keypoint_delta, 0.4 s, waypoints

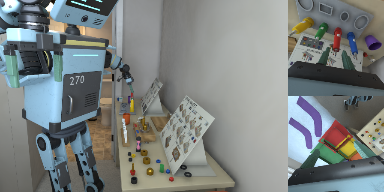R -269 85 512, 0 100 0, 46 0 89, 110. L -90 353 1735, 34 94 5, -16 0 99, 39. Base. Camera 1317, 1 22 98, 100 -4 0

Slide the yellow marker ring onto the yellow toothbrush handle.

R500500499 L526460457499502499490503489 B500500500
